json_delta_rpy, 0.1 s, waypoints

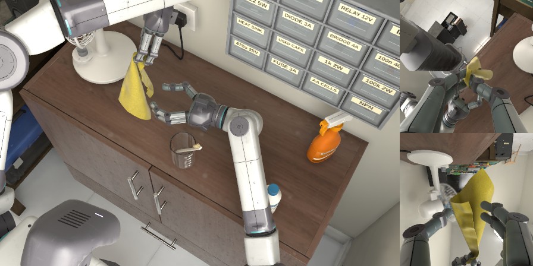R 600 198 982, -17 98 -7, -99 -17 0, 51, tips 0 -34 146, 12 33 147, -12 33 147. L 587 229 1145, -46 12 -88, 72 64 -29, 0, tips 0 8 146, 12 -2 148, -12 -5 147. Camera 118 -215 1950, 41 25 -88, 53 -85 1

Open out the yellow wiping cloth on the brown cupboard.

{"right": {"position": {"x": -0.6, "y": 13.7, "z": -3.2}, "rotation": {"roll": 0.0, "pitch": 0.1, "yaw": 0.4}, "thumb": {"thumb_x": 0.0, "thumb_y": -0.6, "thumb_z": 0.0}, "index": {"index_x": 0.0, "index_y": 0.6, "index_z": 0.0}, "middle": {"middle_x": 0.0, "middle_y": 0.7, "middle_z": 0.0}}, "left": {"position": {"x": -0.5, "y": -0.1, "z": -0.1}, "rotation": {"roll": 0.1, "pitch": -0.1, "yaw": 0.9}, "thumb": {"thumb_x": 0.0, "thumb_y": -9.6, "thumb_z": -4.2}, "index": {"index_x": 0.0, "index_y": 7.1, "index_z": -3.0}, "middle": {"middle_x": 0.0, "middle_y": 6.2, "middle_z": -3.1}}}
